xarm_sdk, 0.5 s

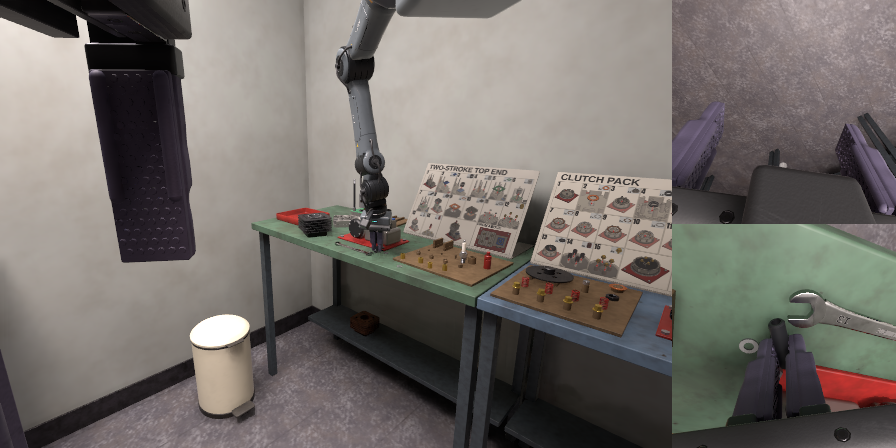R 9 -564 24, -10 -24 -97, 92 -39 0, 11. L 325 459 361, 0 0 -100, 0 -100 0, 94. Base. Camera 265 560 403, -10 -96 -25, -99 11 -1
right.set_servo_cartesian([9.1, -563.8, 23.6, -179.9, 15.1, 66.9])
right.set_gripper_position(98)
left.set_servo_cartesian([324.9, 458.5, 361.4, -180.0, 0.0, 0.0])
left.set_gripper_position(850)
base.move(0.0, 0.0, 0.0)

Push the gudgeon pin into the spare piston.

right.set_servo_cartesian([-21.2, -501.9, 57.6, -180.4, 14.9, 64.2])
right.set_gripper_position(0)
left.set_servo_cartesian([325.0, 457.8, 361.2, -180.0, 0.0, 0.0])
base.move(-0.1, -0.2, 0.0)
